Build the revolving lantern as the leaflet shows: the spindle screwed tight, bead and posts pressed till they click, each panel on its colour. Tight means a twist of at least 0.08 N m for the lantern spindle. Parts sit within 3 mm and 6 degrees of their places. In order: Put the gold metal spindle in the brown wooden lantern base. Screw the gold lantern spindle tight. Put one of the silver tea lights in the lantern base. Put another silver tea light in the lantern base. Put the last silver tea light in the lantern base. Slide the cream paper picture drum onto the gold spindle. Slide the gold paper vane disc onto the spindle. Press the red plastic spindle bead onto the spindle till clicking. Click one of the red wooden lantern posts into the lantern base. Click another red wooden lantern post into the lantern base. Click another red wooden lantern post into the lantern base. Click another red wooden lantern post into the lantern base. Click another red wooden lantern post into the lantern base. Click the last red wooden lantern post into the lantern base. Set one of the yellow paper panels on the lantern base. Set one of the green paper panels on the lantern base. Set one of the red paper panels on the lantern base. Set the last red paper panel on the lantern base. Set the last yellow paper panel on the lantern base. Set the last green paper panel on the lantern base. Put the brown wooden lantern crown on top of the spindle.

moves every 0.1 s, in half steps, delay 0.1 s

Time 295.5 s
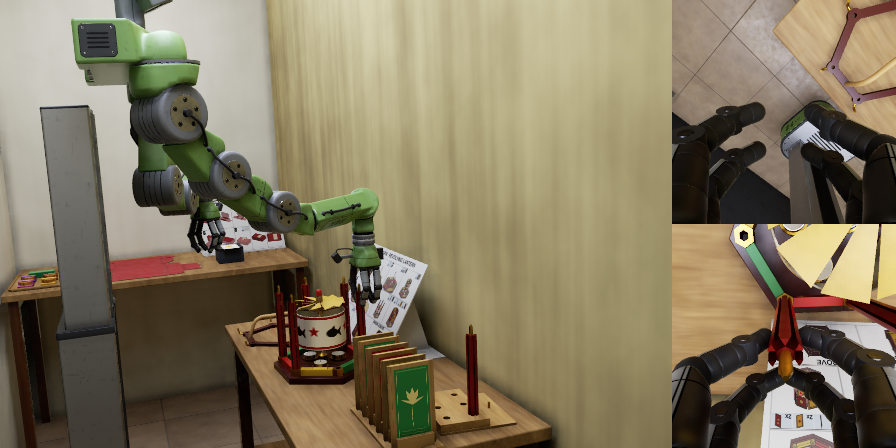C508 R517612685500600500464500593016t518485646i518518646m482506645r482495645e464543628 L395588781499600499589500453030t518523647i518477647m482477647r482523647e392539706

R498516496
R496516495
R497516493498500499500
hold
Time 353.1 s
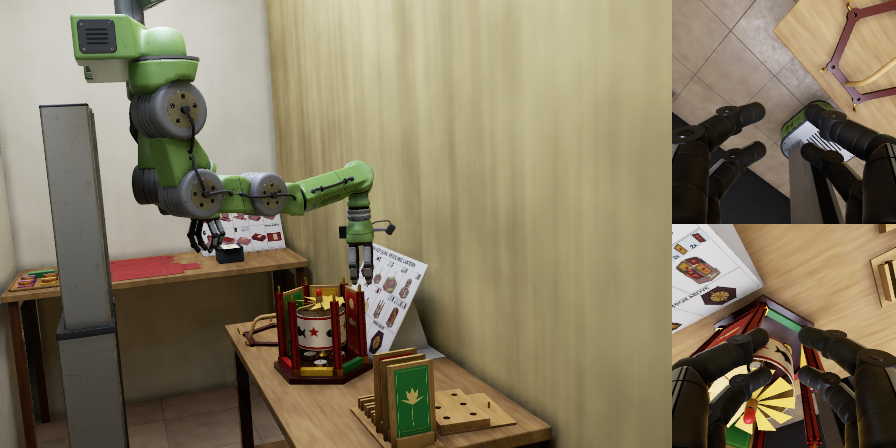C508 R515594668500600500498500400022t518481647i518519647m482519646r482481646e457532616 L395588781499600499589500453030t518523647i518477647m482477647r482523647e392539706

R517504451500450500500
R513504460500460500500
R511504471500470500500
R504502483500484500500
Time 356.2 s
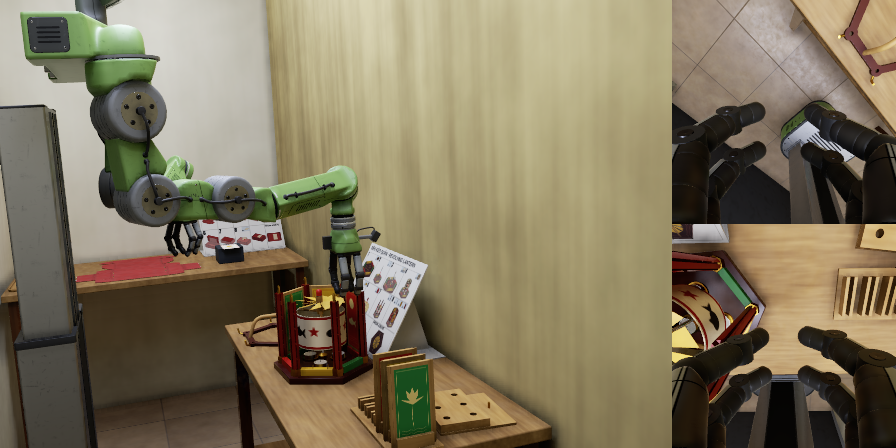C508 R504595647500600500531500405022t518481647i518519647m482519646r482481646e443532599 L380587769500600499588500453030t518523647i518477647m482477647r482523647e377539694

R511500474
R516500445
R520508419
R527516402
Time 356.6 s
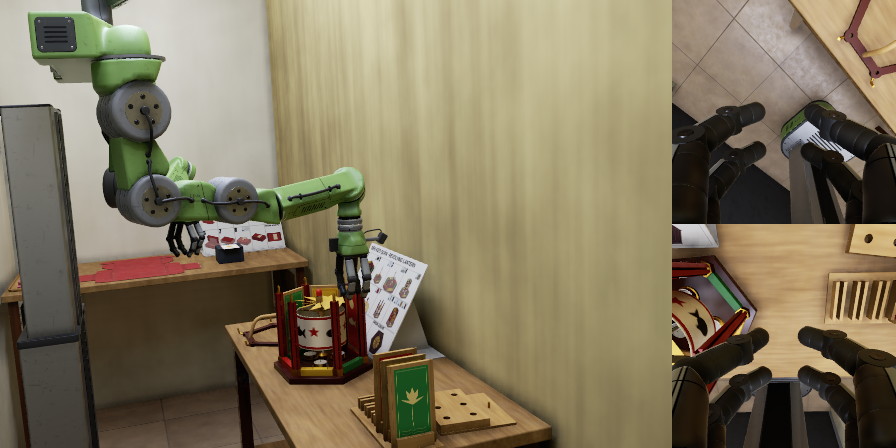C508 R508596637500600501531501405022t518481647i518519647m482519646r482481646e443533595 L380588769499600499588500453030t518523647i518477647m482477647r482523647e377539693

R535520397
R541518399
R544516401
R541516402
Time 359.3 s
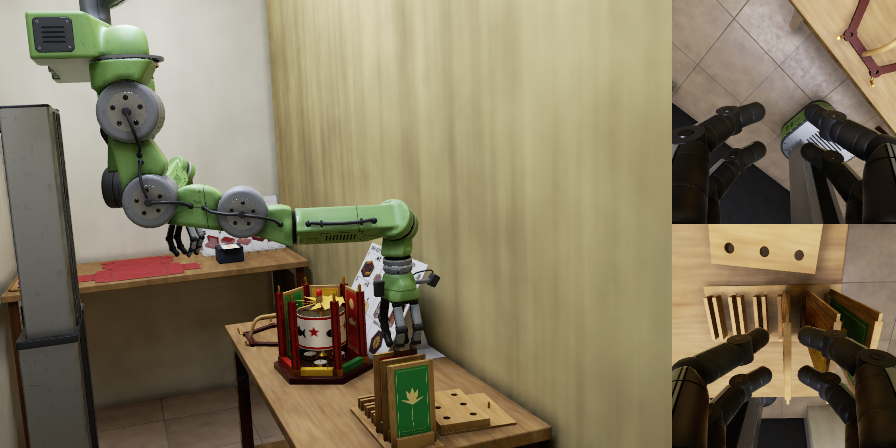C508 R528612586499600500530500404019t518483647i518518647m482518646r482483646e453537576 L381588769499600499588500453030t518523647i518477647m482477647r482523647e377539694

R498520496t500505500i500495500m500496500r500504500
R498512499t500505500i500495500m500496500r500504500
Rt500505500i500495500m500496500r500504500
Rt500505500i500495500m500496500r500505500
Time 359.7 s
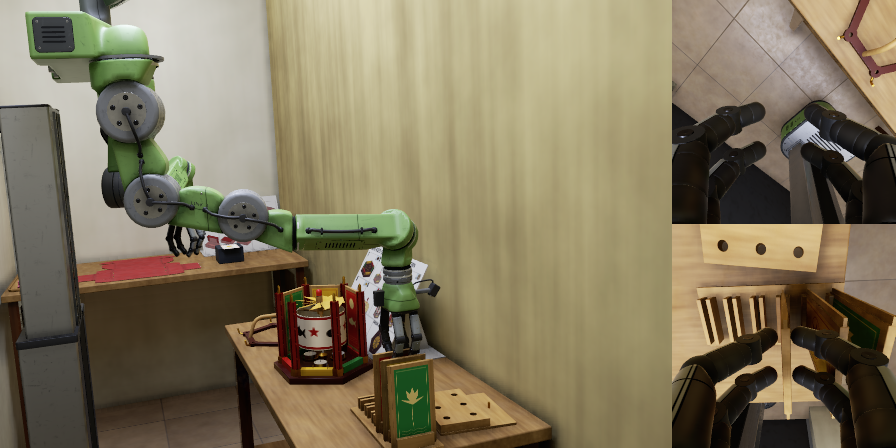C508 R528615585499600500529500404006t518490647i518512647m482513646r482487646e453538576 L381588769499600499588500453030t518523647i518477647m482477647r482523647e377539694

Rt500501500i500499500m500496500r500505500
Rm500495500r500505500
Rt500502499i500497499m500499500r500501500
Rt500508497i500489496m500492497r500508497
Rt500513494i500482492m500485492r500515492
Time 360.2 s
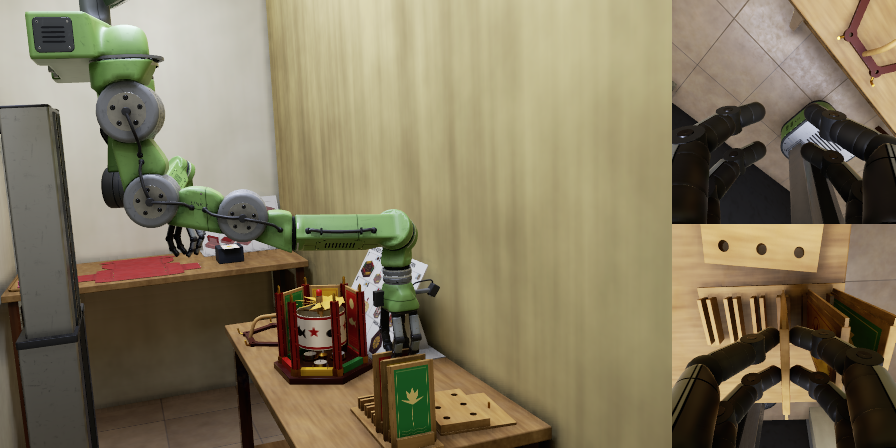C508 R528615586500600500529500404003t518491647i518511647m482511647r482491647e453538576 L381588769499600499588500453030t518523647i518477647m482477647r482523647e377539694

R497492498t500515493i500479490m500480490r500520490
R497480498r500519490
R498468499m500482491
R499460497
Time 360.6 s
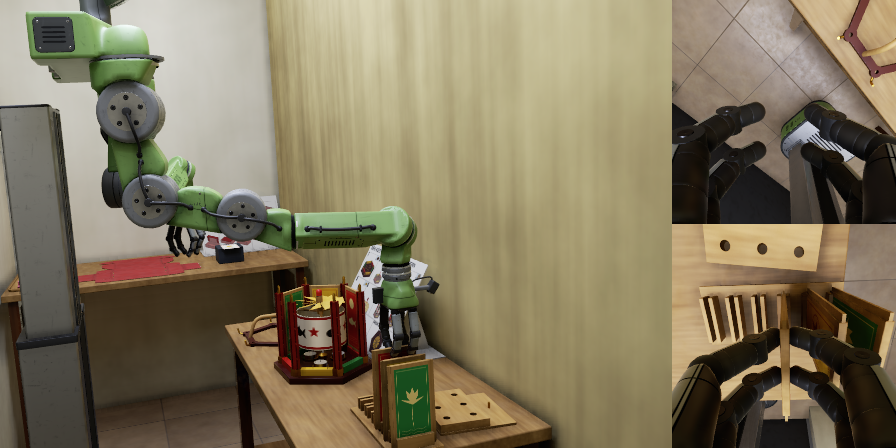C508 R528612586500600500529500404001t518492647i518510647m482510646r482492646e452537576 L381588769499600499588500453030t518523647i518477647m482477647r482523647e377539694

R499458497r500518491
R498462499
R500476500
hold
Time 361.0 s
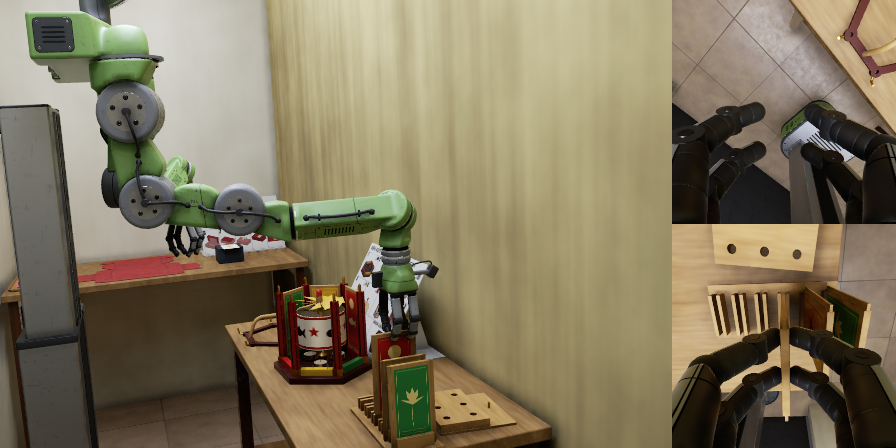C508 R528604586500600500529500404001t518492647i518510647m482510646r482492646e452535576 L381588769499600499588500453030t518523647i518477647m482477647r482523647e377539694

hold
hold
R485484514500508500500
R472468534500518500500e476492513
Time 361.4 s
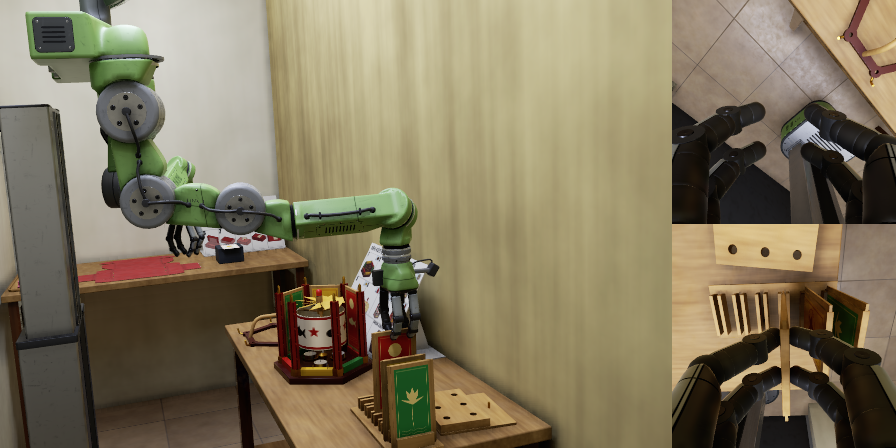C508 R527603587500600500527500404001t518492647i518510647m482510646r482492646e451535576 L381588769499600499588500453030t518523647i518477647m482477647r482523647e377539694

R462458554500528500500e470490518
R458454571500534500500e470492523
R457450580500538500500
R456446584500538500500
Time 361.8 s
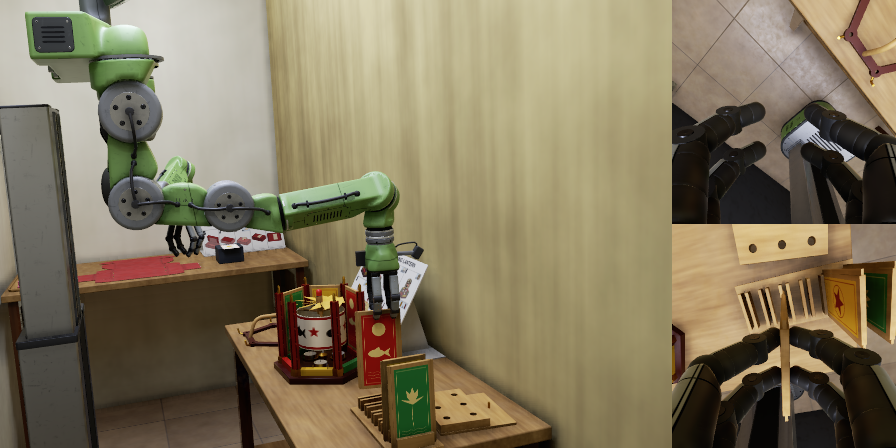C508 R519594601501600500504500400001t518492647i518510647m482510646r482492646e444533581 L380588769499600499588500453030t518523647i518477647m482477647r482523647e377539694

R455446583500538500500
R453446579500540500500
R449448577502540501500
R449448577502538501500
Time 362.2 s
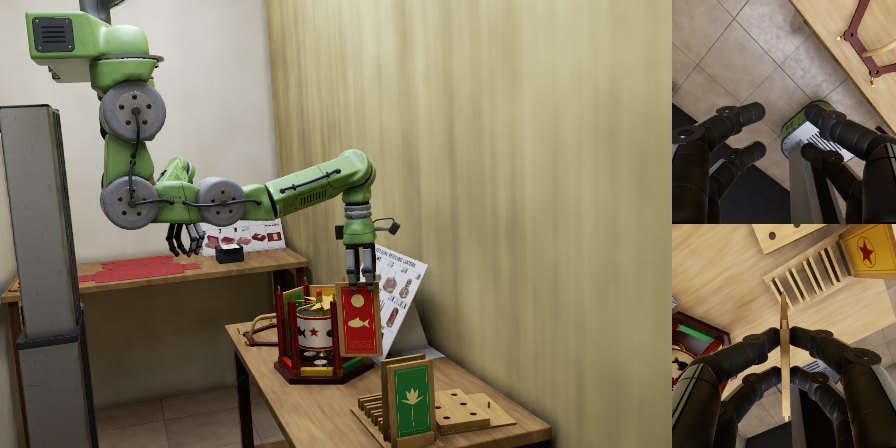C508 R509582619502600500475500403001t518492647i518510647m482510646r482492646e439531586 L381588769499600499588500453030t518523647i518477647m482477647r482523647e377539694

R449448577502538501500
R451446578502538501500
R449446577501538503500
R449448577499538502500
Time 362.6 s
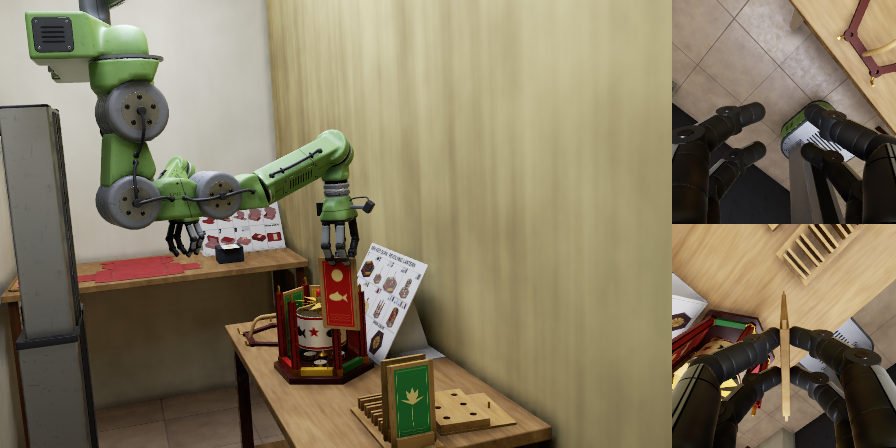C508 R498571636501600500448500414001t518492647i518510647m482510646r482492646e436527592 L381588769499600499588500453030t518523647i518477647m482477647r482523647e377539694

R449448577500536500500
R445446579502536501500
R441452581502538501500
R437460580502538501500
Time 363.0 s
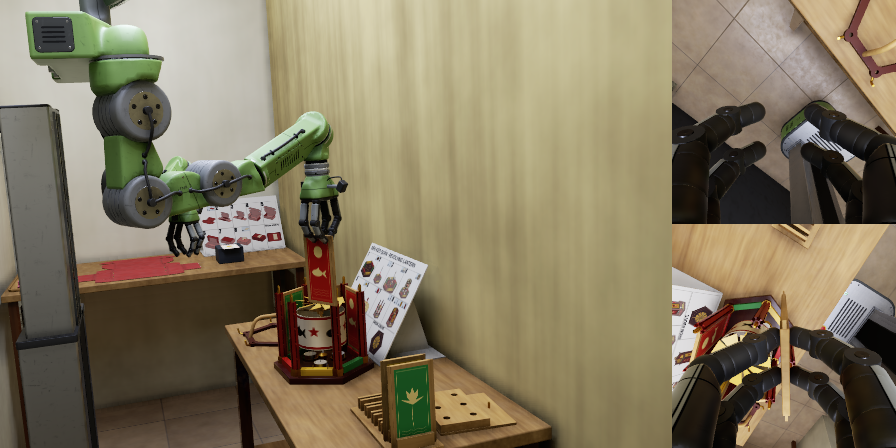C508 R487560653501600499427500432001t518492647i518510647m482510646r482492646e435522601 L381588769499600499588500453030t518523647i518477647m482477647r482523647e377539694

R434468578502536501500
R434472574502534501500e487474540
R435482569503532502500e483474535
R438492562503528502500e484484530
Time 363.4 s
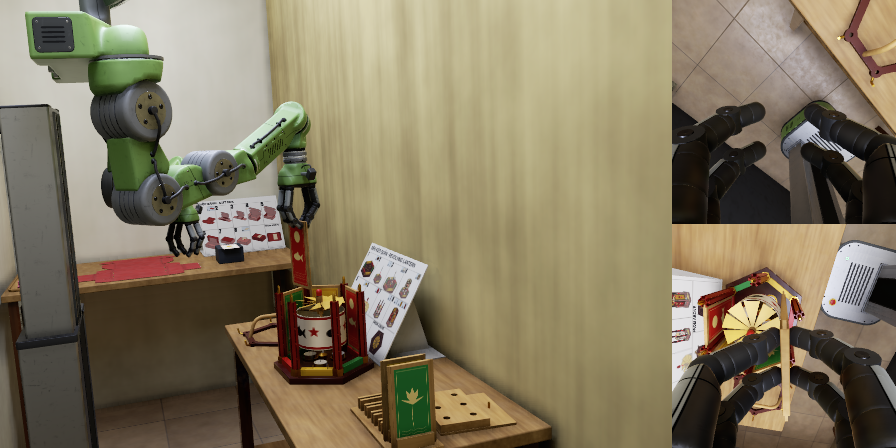C508 R473555670501600499412500453001t518492647i518510647m482510646r482492646e432517609 L381588769499600499588500453030t518523647i518477647m482477647r482523647e377539694

R452504542503520502500e485496521
R471510521502512501500e490502510
R484510509502508501500e495504504
R491506503e496502502
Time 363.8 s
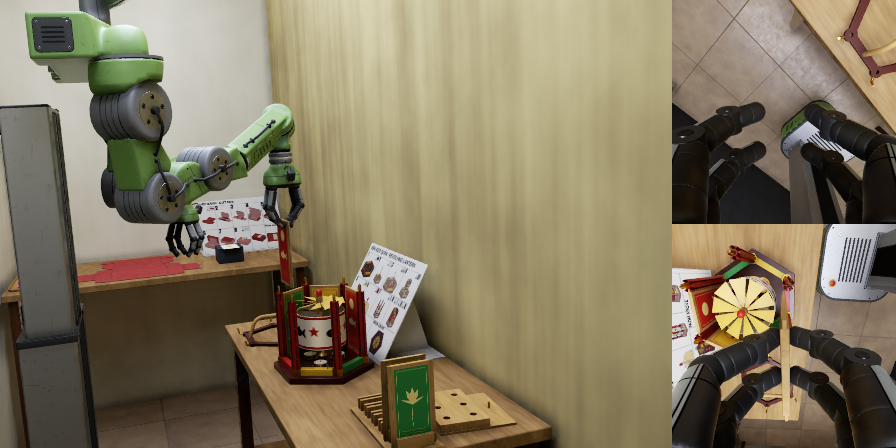C508 R465557677500600500407500463001t518492647i518510647m482510646r482492646e429517612 L381588769499600499588500453030t518523647i518477647m482477647r482523647e377539693

Re497500501
R496500499
R497500498501500498500
R497498498
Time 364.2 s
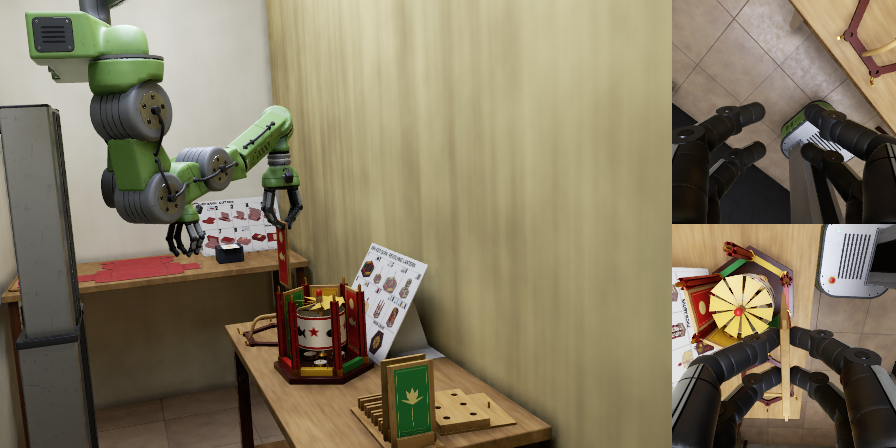C508 R465557677500600500407500464001t518492647i518510647m482510646r482492646e429517612 L381588769499600499588500453030t518523647i518477647m482477647r482523647e377539694

hold
hold
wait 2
R499498494
hold
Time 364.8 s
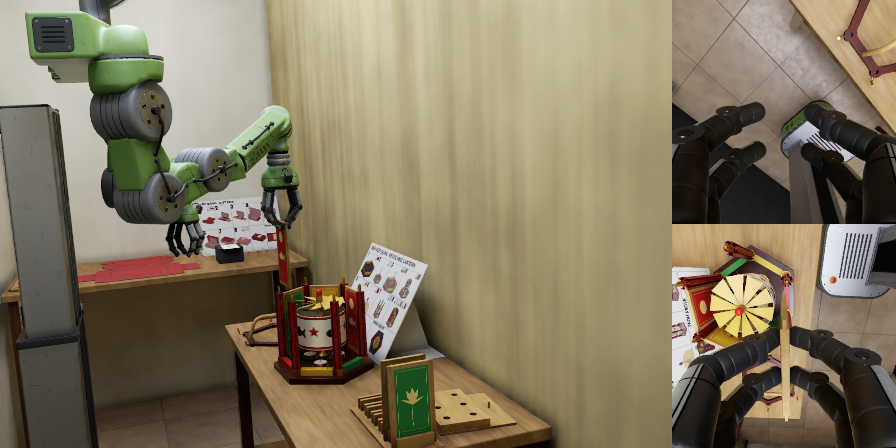C508 R465557677500600501407500464001t518492647i518510647m482510646r482492646e429517612 L381588769499600499588500453030t518523647i518477647m482477647r482523647e377539694

hold
hold
R495502489
R494506484
R495510487
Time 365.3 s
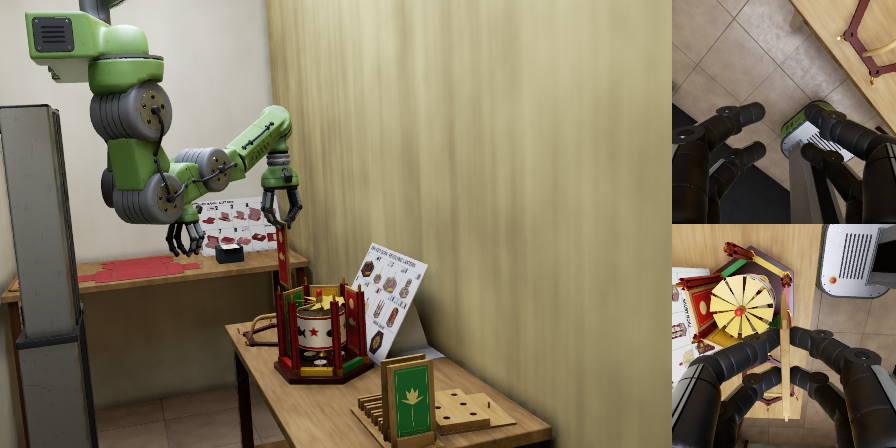C508 R464558676500600501407500464001t518492647i518510647m482510646r482492646e428518611 L381588769499600499588500453030t518523647i518477647m482477647r482523647e377539694

R497514493
R499520497
R500520500
R498518499
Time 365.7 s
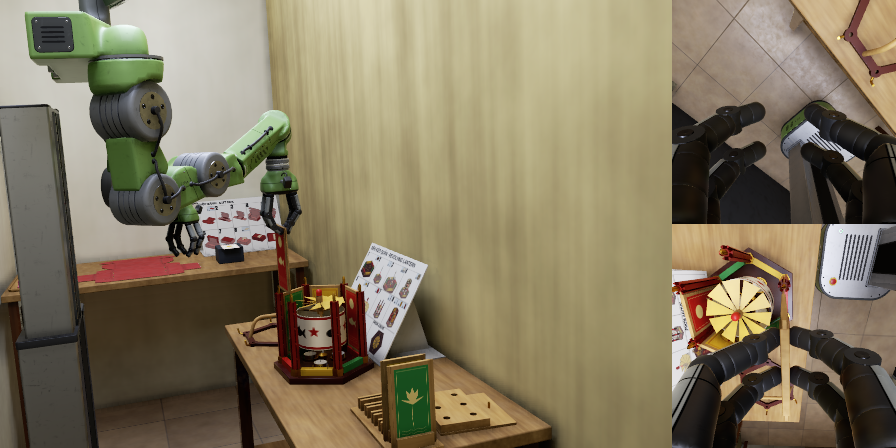C508 R464561675500600500407500464001t518492647i518510647m482510646r482492646e428521610 L381588769499600499588500453030t518523647i518477647m482477647r482523647e377539694

R497514498
R496510495
R496508495
R498508496
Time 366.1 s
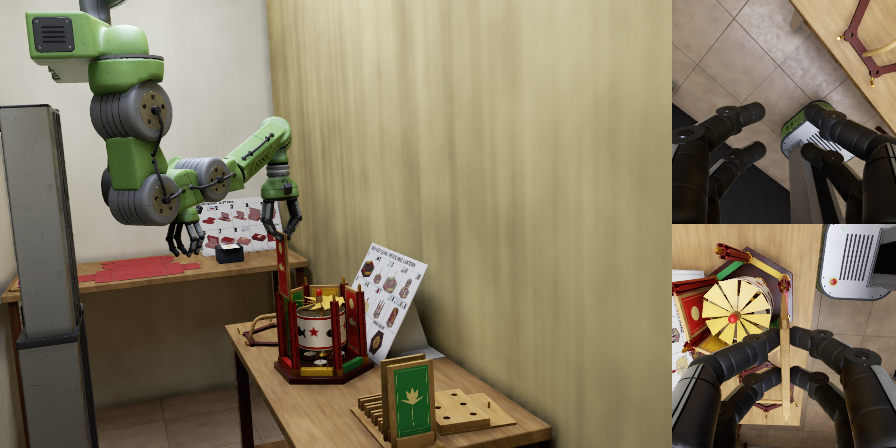C508 R464564675500600500407500464001t518492647i518510647m482510646r482492646e427523610 L381588769499600499588500453030t518523647i518477647m482477647r482523647e377539694

R498508499
R498510499
R498510499498500499500
hold
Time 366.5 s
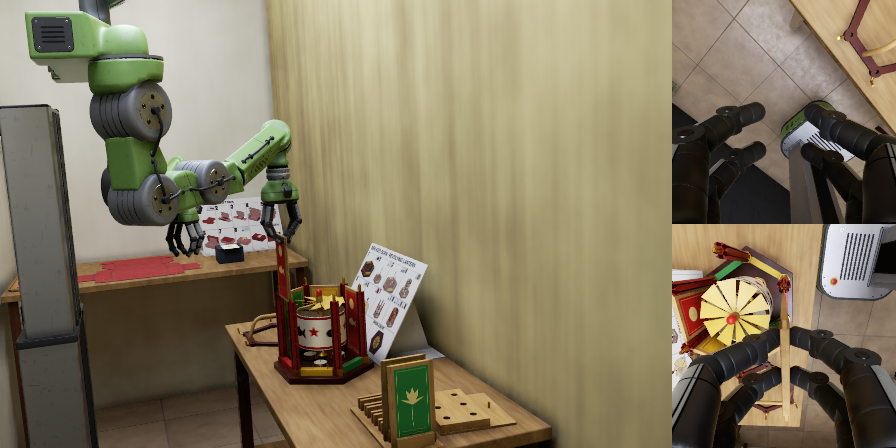C508 R464567676500600500407500464001t518492647i518510647m482510646r482492646e427524610 L381588769499600499588500453030t518523647i518477647m482477647r482523647e377539694

hold
hold
R501512498t500511495i500482492m500484493r500516492
R504528501t500510496i500484493m500486494r500514493
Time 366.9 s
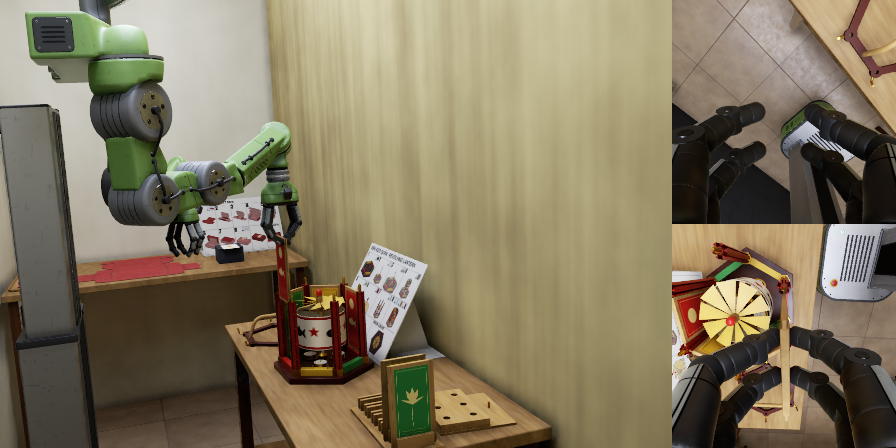C508 R464567676501600500407501464001t518492647i518510647m482510646r482492646e428525610 L381588769499600499588500453030t518523647i518477647m482477647r482523647e377539694

R504544501t500509496i500485493m500487494r500513494
R503554499t500509496i500486494m500488495r500512494
R499570497t500508496i500487494m500489495r500511494
R497582498t500508497i500488495r500511495
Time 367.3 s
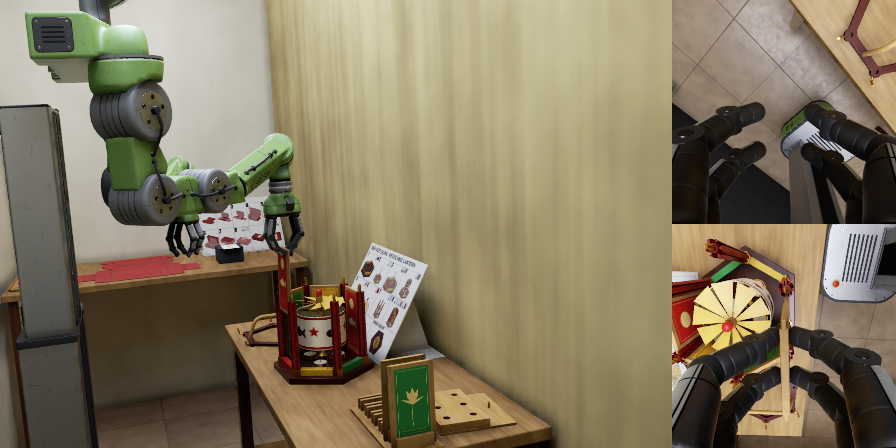C508 R465577676500600500407500464002t518492647i518510647m482510646r482492646e428531610 L381588769499600499588500453030t518523647i518477647m482477647r482523647e377539694

R497600498r500509497
R501590503t500507497m500489495
R502580501i500488495r500509496
R501568498
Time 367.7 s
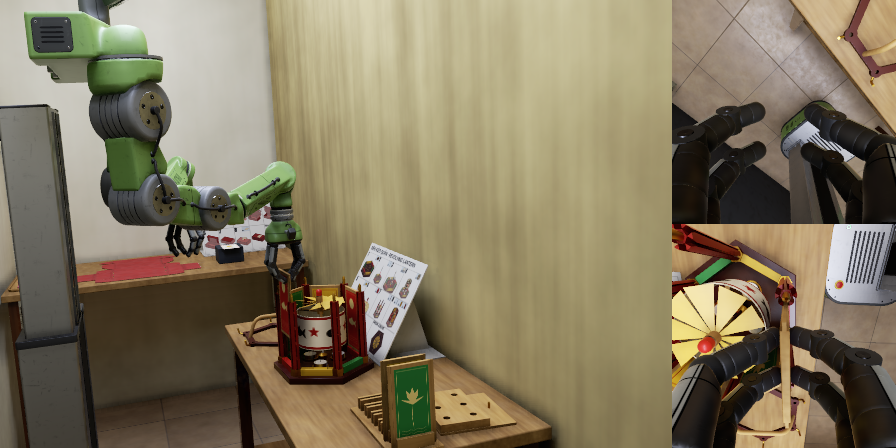C508 R465597677500600499407500464002t518492647i518510647m482511646r482492646e427540610 L381588769499600499588500453030t518523647i518477647m482477647r482523647e377539694

R499550497
R499534497
R499520497
R501512498
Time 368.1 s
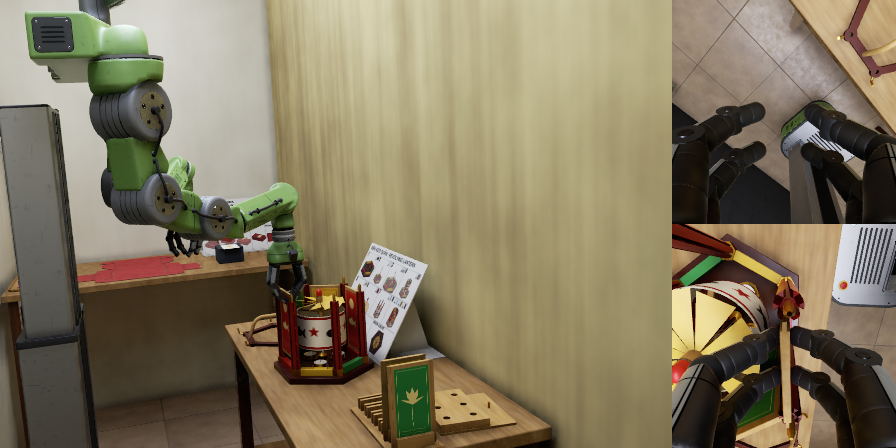C508 R465607677500600499407500464002t518492647i518511647m482511646r482492646e427544609 L381588769500600499588500453030t518523647i518477647m482477647r482523647e377539694

R501508498
R501506498
Rt500506498m500489496r500507497
hold
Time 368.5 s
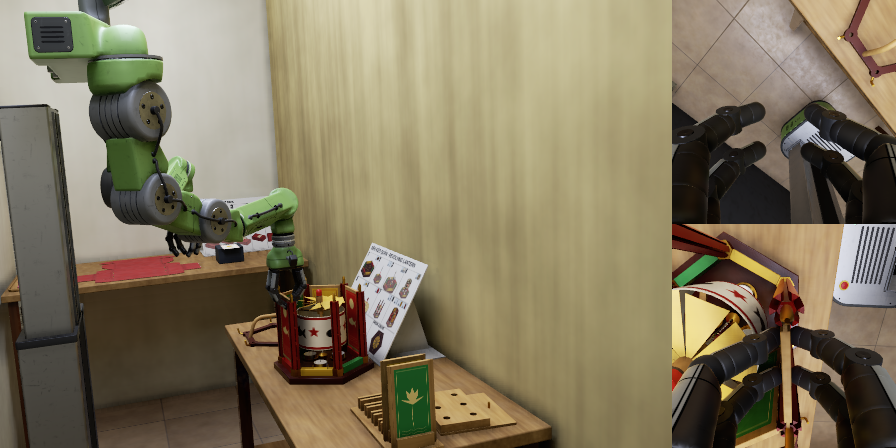C508 R464609676500600499407500464002t518493647i518511647m482511646r482493645e427544609 L381588769499600499588500453030t518523647i518477647m482477647r482523647e377539694

hold
R503502499t500509496i500482492m500484493r500512495
R503506499t500510495i500481491m500482491r500513494
R504506498
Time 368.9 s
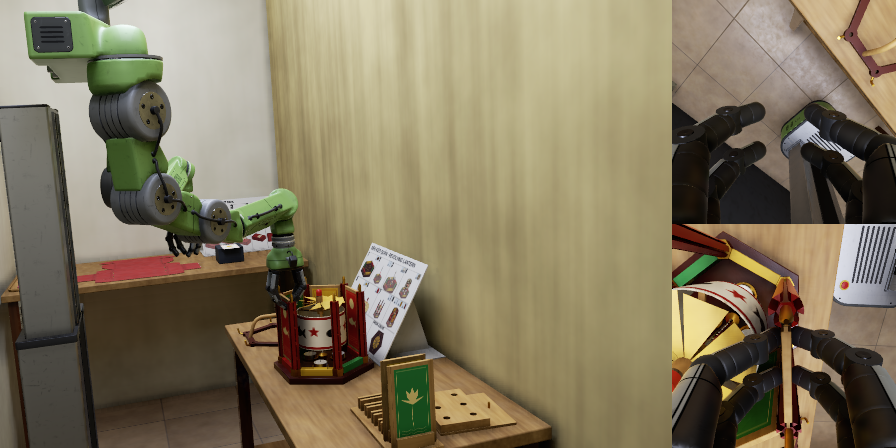C508 R464610676501600500407500464002t518493647i518511647m482511646r482493645e427545609 L380588769500600499588500453030t518523647i518477647m482477647r482523647e377539694

hold
Rm500483492
hold
Rt500507497i500485494m500487494r500510496
Rt500502499i500495498m500495498r500503499
Rt500499500i500501500m500501500r500499500
Rt500499500i500501500m500501500
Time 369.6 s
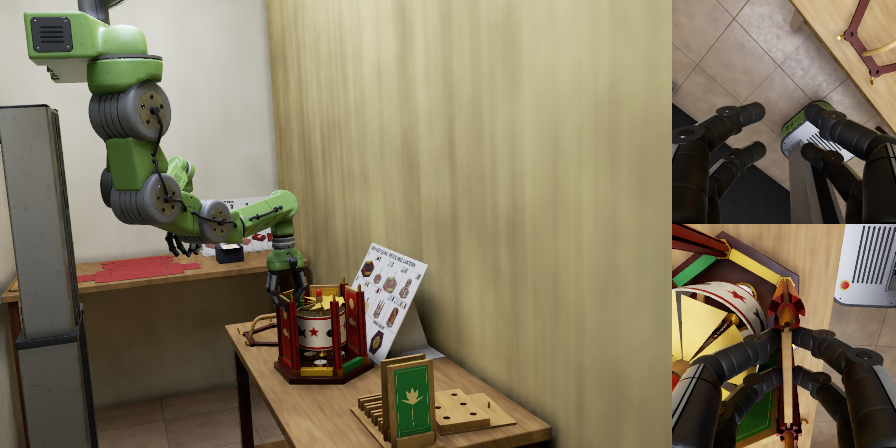C508 R464610676501600500407500464004t518493647i518513647m482513647r482493646e427545609 L380588769500600499588500453030t518523647i518477647m482477647r482523647e377539694

R502496497t500498500i500501500m500501500r500498500
R501478496500498500500t500497500i500501499m500501499r500497500
R499458494500496500500t500493500i500504499m500504499r500493500e500478500
R496442492500488500500t500490500i500507499m500508499r500491501
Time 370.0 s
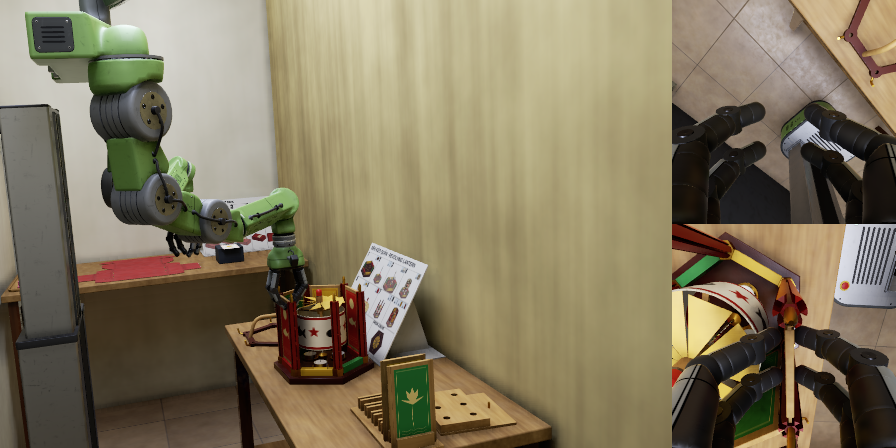C508 R465606676501600500407501462011t518489647i518516647m482516646r482490645e427543609 L381588769499600499588500453030t518523647i518477647m482477647r482523647e377539694

R494438484500476500500i500506499r500492501
R501444467500466500500i500502500m500503501
R513454446497458501500i500499500m500498501
R531470424497454501500
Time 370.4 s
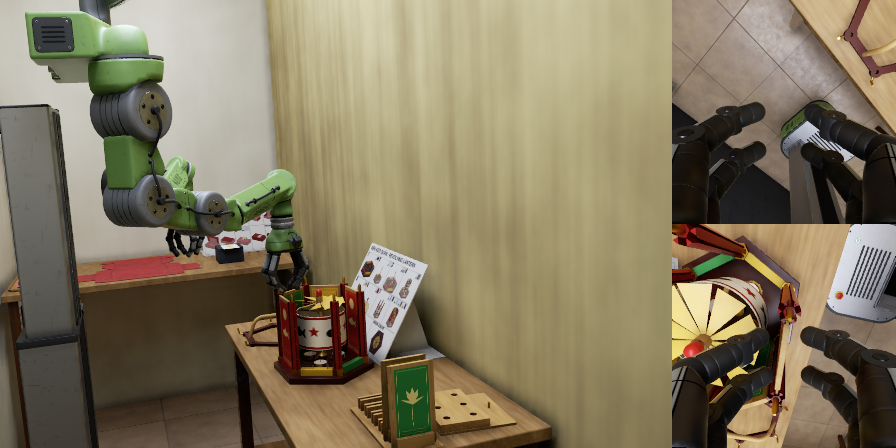C508 R466595670501600500418501442023t518481647i518520647m482521647r482482646e426539604 L381588769500600499588500453030t518523647i518477647m482477647r482523647e377539694

R547484408497456501500r500499500
R553494406499460502500
R554498408500462500500
R555504409498466499500
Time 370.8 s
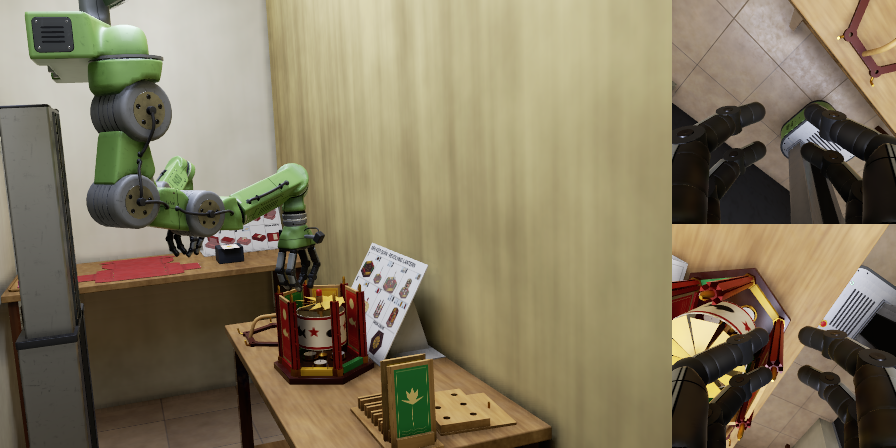C508 R477593651501600501440501420022t518481647i518519647m482519647r482481646e426538593 L381588769499600499588500453030t518523647i518477647m482477647r482523647e377539694

R558508409498468499500
R559510412497468501500
R556512415498468499500
R556512415498470499500
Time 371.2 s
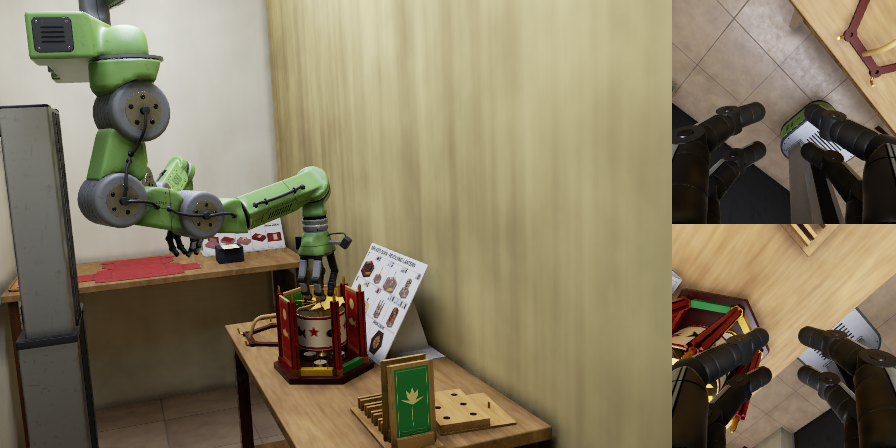C508 R490595633501600501461501408022t518481647i518519647m482519647r482481646e428538587 L381588769500600499588500453030t518523647i518477647m482477647r482523647e377539694

R557512411498470499500
R559514412500470500500
R559514415500470500500
R559512415498470499500e530486484
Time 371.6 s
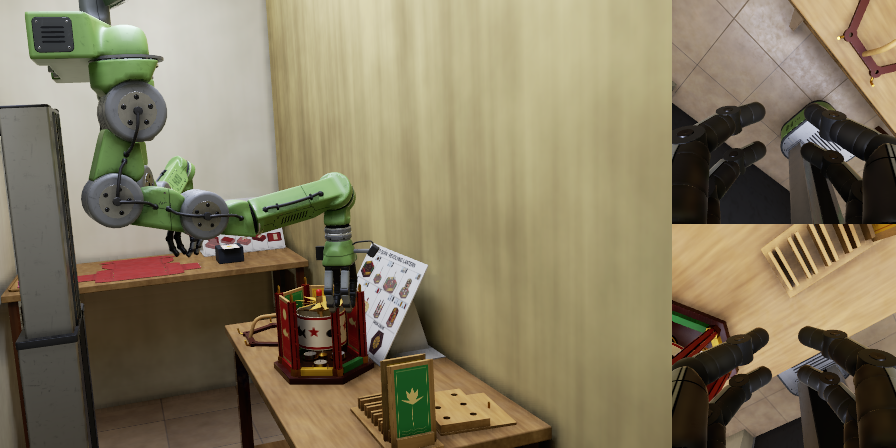C508 R503598614500600501482501402022t518481647i518519647m482519647r482481646e433537582 L381588769500600499588500453030t518523647i518477647m482477647r482523647e377539694

R558510416499470497500
R559514415499470497500
R560518413498470499500
R558520413498470499500
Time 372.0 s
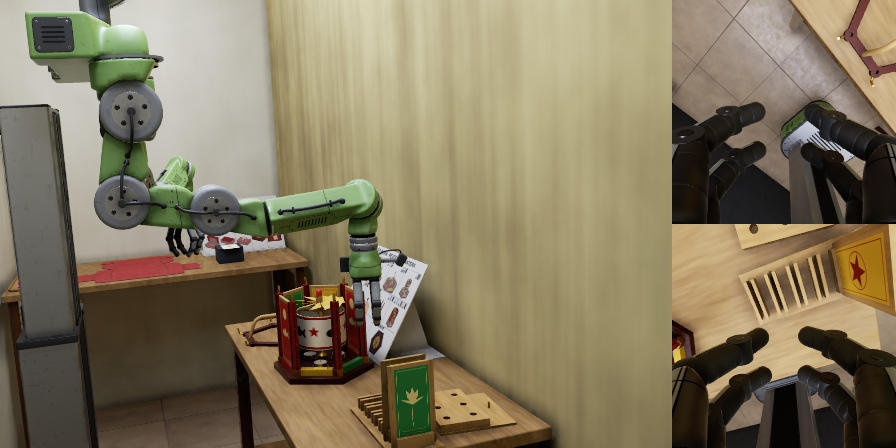C508 R516601596500600500504500400022t518481647i518519647m482519647r482481646e441535579 L381588769500600499588500453030t518523647i518477647m482477647r482523647e377539694

R554520416500470500500
R552518422500472500500
R549518432499474497500
R537520450499482497500
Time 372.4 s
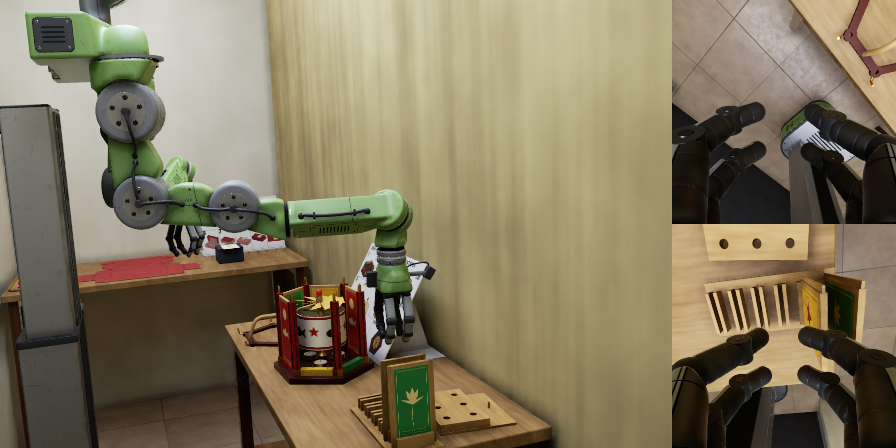C508 R528606580499600501525501403022t518481647i518519647m482519647r482481646e452533574 L381588769499600499588500453030t518523647i518477647m482477647r482523647e377539694

R522520469498490499500
R510512482498494499500e512510496 Le500498500
R503504492e504512498
R499500497e500510500 Le502498501
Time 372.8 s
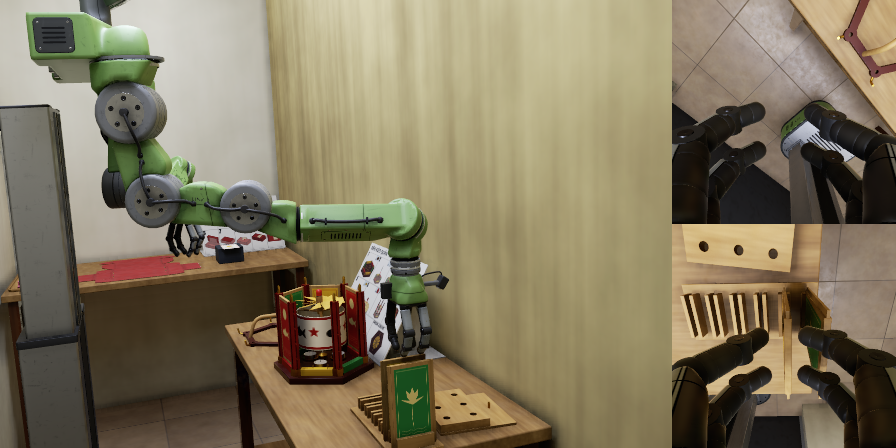C508 R532609576499600500531500405022t518481647i518519647m482519647r482481646e456534572 L381588769499600499588500453030t518523647i518477647m482477647r482523647e377539694

hold
R498500499
hold
hold
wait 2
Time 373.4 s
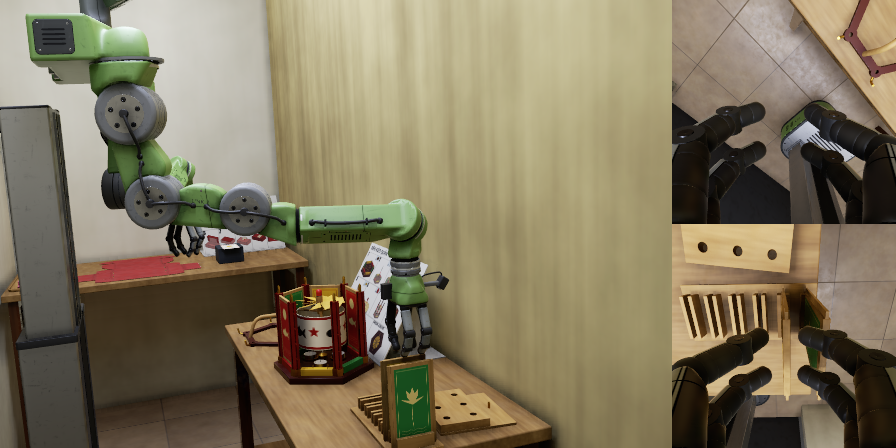C508 R532609576500600500531500405022t518481647i518519647m482519647r482481646e455535572 L381588769499600499588500453030t518523647i518477647m482477647r482523647e377539694

R497500501
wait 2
R498498499
hold
R498506496t500505500i500495500m500494500r500504500
R497518493500502500500
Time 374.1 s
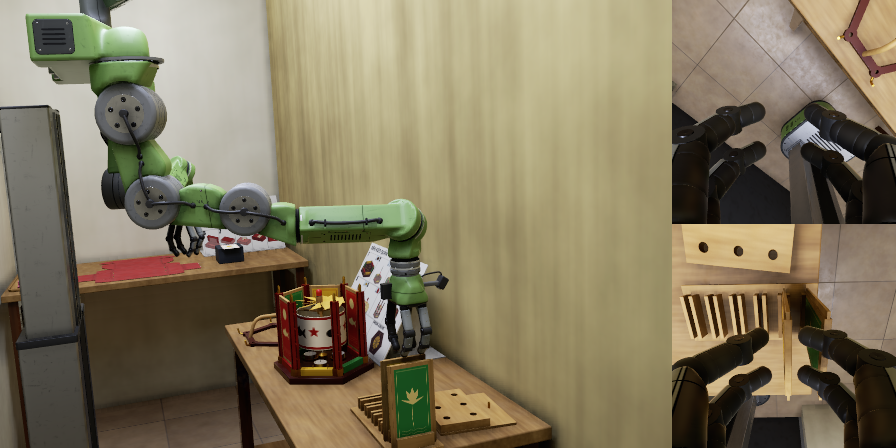C508 R531610576499600500531500405021t518482647i518519647m482518647r482482646e455535572 L381588769499600499588500453030t518523647i518477647m482477647r482523647e377539694

R496524492500504500500t500505500i500495500m500494500r500504500
R496522495t500505500i500495500m500494500r500505500
R498516496t500505500i500495500m500494500
R498510499t500505500i500495500m500494500r500505500
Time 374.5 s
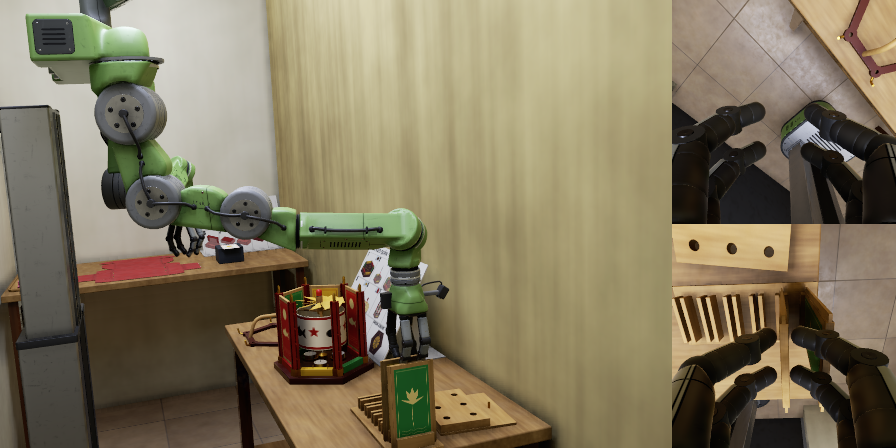C508 R531614575499600500529500404007t518489647i518512647m482511647r482487646e456537572 L381588769499600499588500453030t518523647i518477647m482477647r482523647e377539694

Rt500503500i500495500m500494499r500505500
R498500499t500499500i500495500m500499499r500505500
Rt500504498i500496498m500493497r500504498
Rt500510496i500489495m500486494r500511495
